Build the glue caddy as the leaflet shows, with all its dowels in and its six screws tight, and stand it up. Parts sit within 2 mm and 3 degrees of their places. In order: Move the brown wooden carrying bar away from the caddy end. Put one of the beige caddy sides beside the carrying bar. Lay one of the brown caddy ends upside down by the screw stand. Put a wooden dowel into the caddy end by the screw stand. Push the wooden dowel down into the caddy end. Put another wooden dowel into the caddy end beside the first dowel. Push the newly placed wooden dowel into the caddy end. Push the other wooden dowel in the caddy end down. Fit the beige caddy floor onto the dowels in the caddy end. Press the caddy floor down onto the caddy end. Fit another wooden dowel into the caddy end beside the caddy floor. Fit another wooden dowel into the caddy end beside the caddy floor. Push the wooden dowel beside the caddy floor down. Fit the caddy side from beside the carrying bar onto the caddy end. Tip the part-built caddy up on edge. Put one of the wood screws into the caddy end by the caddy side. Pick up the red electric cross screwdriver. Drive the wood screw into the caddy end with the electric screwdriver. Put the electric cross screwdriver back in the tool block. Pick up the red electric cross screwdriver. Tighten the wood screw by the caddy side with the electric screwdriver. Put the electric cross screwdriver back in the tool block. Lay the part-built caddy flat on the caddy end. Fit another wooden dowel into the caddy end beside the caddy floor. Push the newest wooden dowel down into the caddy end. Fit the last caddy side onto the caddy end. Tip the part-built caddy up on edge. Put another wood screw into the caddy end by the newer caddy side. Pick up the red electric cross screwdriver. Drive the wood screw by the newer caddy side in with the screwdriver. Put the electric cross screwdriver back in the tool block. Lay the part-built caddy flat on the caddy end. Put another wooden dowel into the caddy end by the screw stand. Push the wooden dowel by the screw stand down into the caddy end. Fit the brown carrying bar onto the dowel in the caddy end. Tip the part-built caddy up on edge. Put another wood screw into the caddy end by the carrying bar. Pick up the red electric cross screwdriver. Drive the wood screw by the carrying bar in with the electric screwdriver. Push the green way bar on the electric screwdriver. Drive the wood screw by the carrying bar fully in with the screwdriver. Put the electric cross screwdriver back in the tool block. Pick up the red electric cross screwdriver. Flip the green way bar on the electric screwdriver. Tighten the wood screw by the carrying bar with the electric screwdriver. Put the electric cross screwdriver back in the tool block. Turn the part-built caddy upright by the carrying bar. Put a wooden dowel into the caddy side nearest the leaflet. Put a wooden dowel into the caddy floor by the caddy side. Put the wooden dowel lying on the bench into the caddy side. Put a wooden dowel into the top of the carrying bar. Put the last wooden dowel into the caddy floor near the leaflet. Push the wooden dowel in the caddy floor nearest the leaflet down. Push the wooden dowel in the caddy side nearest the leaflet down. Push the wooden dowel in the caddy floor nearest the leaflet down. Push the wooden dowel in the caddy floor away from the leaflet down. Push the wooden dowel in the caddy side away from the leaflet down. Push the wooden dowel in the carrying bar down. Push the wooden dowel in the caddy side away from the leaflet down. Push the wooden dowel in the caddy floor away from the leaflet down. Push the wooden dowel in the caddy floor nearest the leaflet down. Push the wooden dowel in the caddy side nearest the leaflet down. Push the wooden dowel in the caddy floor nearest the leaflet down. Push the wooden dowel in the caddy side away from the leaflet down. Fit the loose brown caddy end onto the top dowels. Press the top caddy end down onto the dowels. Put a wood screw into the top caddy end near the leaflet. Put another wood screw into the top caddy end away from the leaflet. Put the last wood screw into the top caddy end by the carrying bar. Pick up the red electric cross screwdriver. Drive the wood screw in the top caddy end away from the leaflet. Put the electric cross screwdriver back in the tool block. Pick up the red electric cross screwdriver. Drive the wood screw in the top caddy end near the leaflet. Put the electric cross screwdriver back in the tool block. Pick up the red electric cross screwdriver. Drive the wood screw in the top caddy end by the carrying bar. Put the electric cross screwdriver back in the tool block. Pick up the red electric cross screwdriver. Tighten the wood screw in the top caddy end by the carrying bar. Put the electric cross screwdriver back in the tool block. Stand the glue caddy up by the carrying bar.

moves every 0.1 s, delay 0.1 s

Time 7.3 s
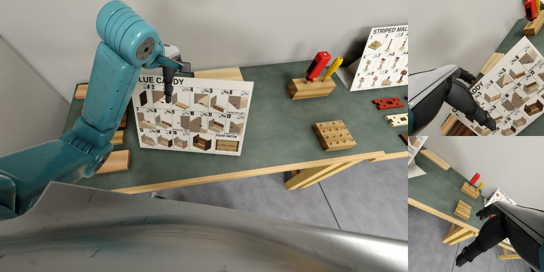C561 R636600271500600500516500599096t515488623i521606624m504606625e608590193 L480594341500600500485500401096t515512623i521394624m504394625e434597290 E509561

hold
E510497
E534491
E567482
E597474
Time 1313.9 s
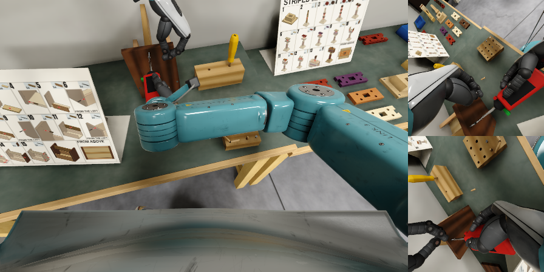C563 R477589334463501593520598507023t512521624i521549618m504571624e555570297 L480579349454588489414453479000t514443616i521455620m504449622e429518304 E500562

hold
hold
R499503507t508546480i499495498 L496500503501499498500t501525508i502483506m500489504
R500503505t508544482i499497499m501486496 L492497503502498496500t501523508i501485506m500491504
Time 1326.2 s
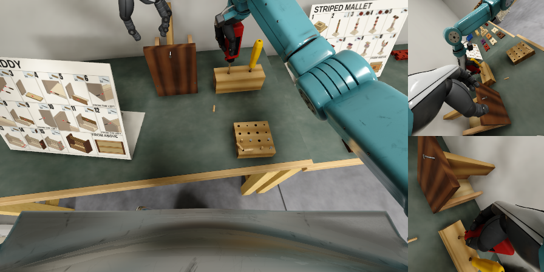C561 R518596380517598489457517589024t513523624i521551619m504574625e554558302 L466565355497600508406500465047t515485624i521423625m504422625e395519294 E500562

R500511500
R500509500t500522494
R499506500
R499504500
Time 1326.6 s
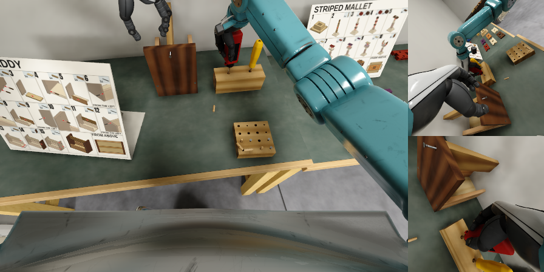C561 R518601380517598489457517589024t512523624i521551620m504574625e554560302 L466565355497600508406500465047t515485624i521423625m504422625e395519294 E500562

R500503500
R500502500
hold
hold
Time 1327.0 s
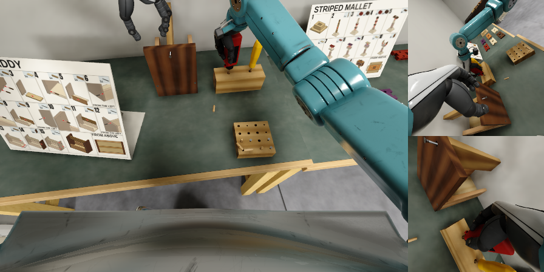C561 R518603380517598489457517589024t512523624i521551620m504574625e554561302 L466565355497600508406500465047t515485624i521423625m504422625e395519294 E500562

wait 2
R500500500t500511498m500494499
R500501500t500499500m500499500
Ri500501500m500501500
Rt500499500i500502501m500502500
Rt500499500i500503501m500502500
Rt500498500i500504501m500503500
Rt501492500i501520504m500508500
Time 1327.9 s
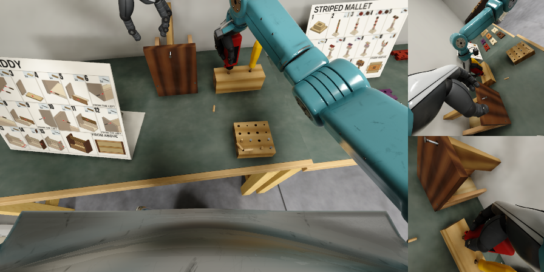C561 R518603380517598490457517589030t513519624i521552620m504577625e554561302 L466565355497600508406500465047t515485624i521423625m504422625e395519294 E500562

R500501500t502488500i500533505m500511500
Rt502489499i500533503m500507500
Rt502493499i500514501m500502500
Ri500501500m500497500
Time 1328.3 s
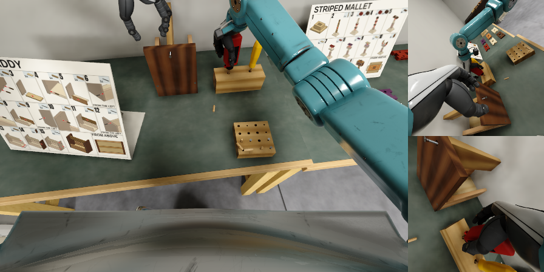C561 R518603380518598490457517589063t515508624i521586625m504586625e554561301 L466565355497600508406500465047t515485624i521423625m504422625e395519294 E500562

Rt501494500i500500501m500501500
Rt501492500i500504501m500504500
Rt500496500i500505500
Rt499501501
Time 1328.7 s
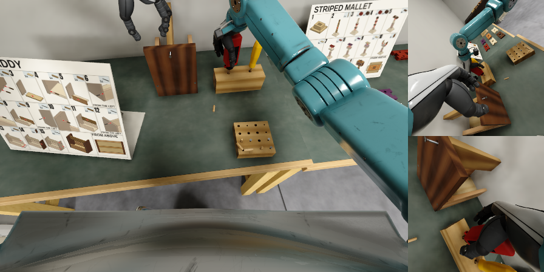C561 R518603380518598490457517589070t516502624i521587626m504587625e554561301 L466565355497600508406500465047t515485624i521423625m504422625e395519294 E500562

R500500500m500502500
R500498500
R500496500i500501500
R499493500
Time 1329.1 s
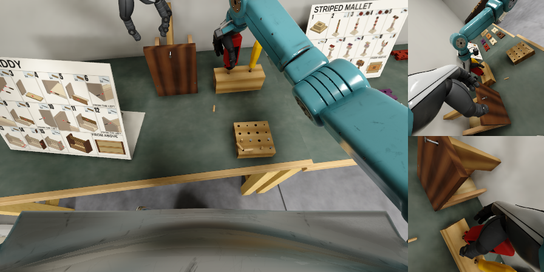C561 R518603380518598489457517589072t515503625i521590625m504590625e554561302 L466565355497600508406500465047t515485624i521423625m504422625e395519294 E500562

R499491500t500499500i500502500m500501500
R500490500
R501490501m500501500
R502491500500498501500
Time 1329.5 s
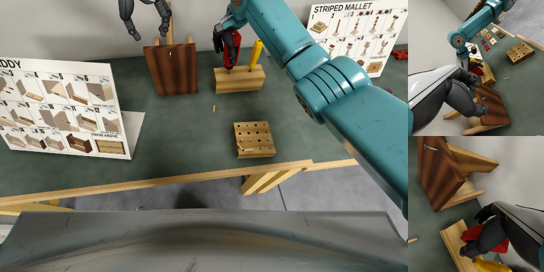C561 R518599380518598490457517589073t515502625i521591625m504591625e554560302 L466565355497600508406500465047t515485624i521423625m504422625e395519294 E500562

R503492500501497503500
R505493501502496505500
R506494502503495506500
R506495502503494506500
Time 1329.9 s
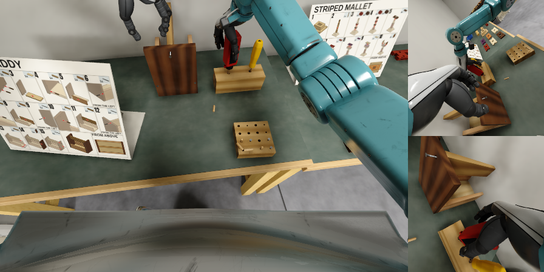C561 R520596380513599493452513587074t515502625i521592625m504591625e558561302 L466565355497600508406500465047t515485624i521423625m504422625e395519294 E500562

R507495502502494505500
R507495501502494505500
R507494501503495506500
R505494501502496505500
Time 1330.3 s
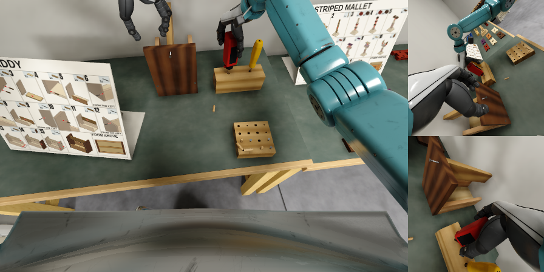C561 R522594381506600497445506583074t515502625i521592625m504591625e562562301 L466565355497600508406500465047t515485624i521423625m504422625e395519294 E500562

R504495501502496504500
R502497502
R502499501501498502500
R501499501500499501500
